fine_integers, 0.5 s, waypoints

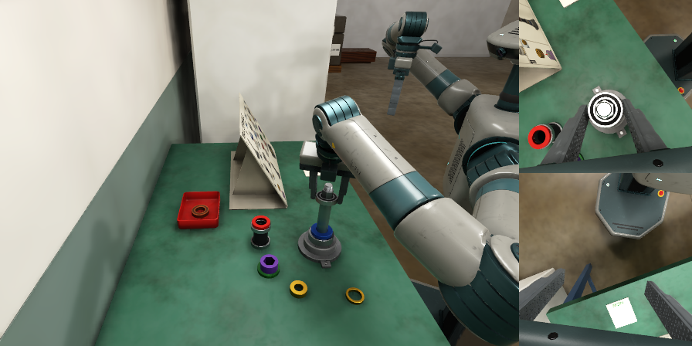R 338 -155 273, 0 0 -100, 0 100 0, 128. L 431 356 179, 5 -39 -92, -99 -13 0, 55. Base. Camera 321 998 616, 36 -78 -51, -90 -43 1
33816,-15501,27316,1,-31400,30,12800,43148,35646,17889,21383,-18710,4370,5462,0,0,0

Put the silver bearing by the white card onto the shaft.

33840,-15518,27302,1,-31399,34,12800,43147,35776,9029,21495,-18684,4403,4427,-20,0,-6
